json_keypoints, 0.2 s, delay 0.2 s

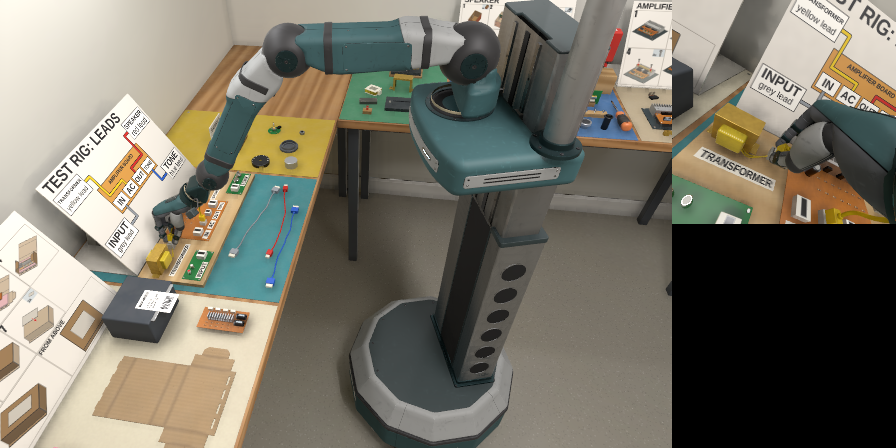R 742 -81 843, 17 17 -97, 91 -40 9, 2, tips 14 34 125, 16 58 126, 7 45 62. Base. Camera 425 836 1711, -9 -72 -69, -99 14 -2
{"arm": {"points": [721.5, -101.4, 958.9, 731.9, -76.4, 841.5, 752.4, -85.4, 843.5], "thumb": [14.3, 34.1, 124.6], "index": [16.2, 57.7, 126.0], "middle": [6.9, 45.3, 62.4]}, "base": [0.0, 0.0, 0.000]}

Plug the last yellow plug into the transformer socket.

{"arm": {"points": [727.2, -98.3, 956.9, 735.2, -73.3, 839.4, 753.5, -81.2, 840.7], "thumb": [16.1, 44.4, 121.3], "index": [17.9, 45.7, 121.7]}}
